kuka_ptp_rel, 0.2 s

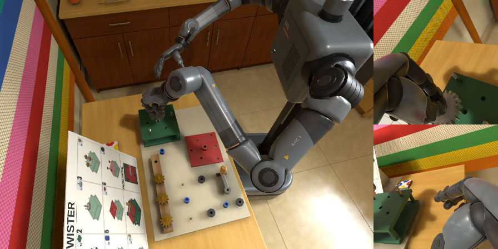R joints 20 71 -42 104 -65 23 -169, 526 -115 115, -9 80 -60, 100 9 -3, 96, tips 17 -13 122, 29 106 123, 6 107 125, -18 107 121. L joints 35 41 -32 119 38 -85 35, 578 112 167, 0 0 -100, -94 34 0, 0, tips 18 -41 123, 24 -47 123, 6 -57 125, -14 -43 56. Torso joints 631. Base. Camera 508 615 827, -4 -55 -84, -100 4 2

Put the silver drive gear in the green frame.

L: PTP_REL {A1 0.28, A2 -1.07, A3 -1.52, A4 -0.40, A5 -1.43, A6 0.22, A7 0.95}
